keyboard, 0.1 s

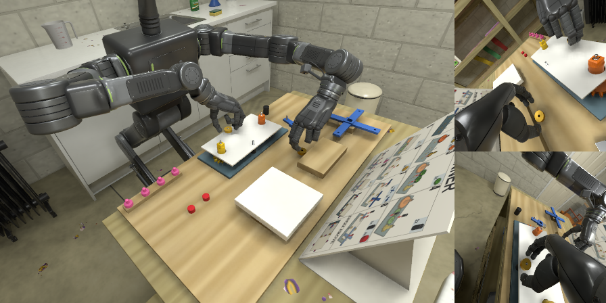R -34 445 660, 0 100 0, 94 0 33, 37, tips 14 21 124, 24 73 125, 7 73 125, -10 40 66, -22 39 60. L 190 458 578, 0 100 0, 78 0 62, 46, tips 15 -16 124, 23 -77 125, 7 -78 125, -9 -40 66, -21 -39 59. Base. Camera 519, -5 64 77, 100 8 0

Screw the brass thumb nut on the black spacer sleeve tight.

R> thumb 1 -1 0
